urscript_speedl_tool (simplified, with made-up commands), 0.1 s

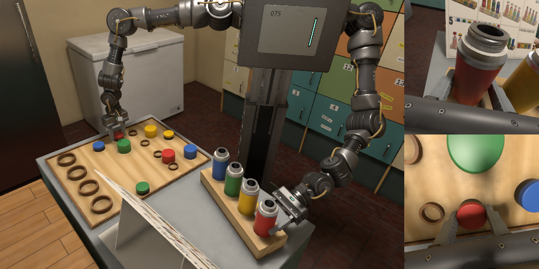R -376 763 1071, 0 100 0, -70 0 -71, 50. L 217 696 537, -82 37 -43, -46 0 89, 60. Base. Camera 1550, 2 57 82, 100 -3 0

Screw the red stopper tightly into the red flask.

right: speedl(in_tool([0.004, 0.008, 0.004, 0.00, 0.00, 0.00]), a=5)
right: rq_move(163)
left: speedl(in_tool([0.000, 0.000, 0.000, 0.00, 0.00, 0.00]), a=5)
left: rq_move(140)
set_base([0.000, 0.000, 0.00])
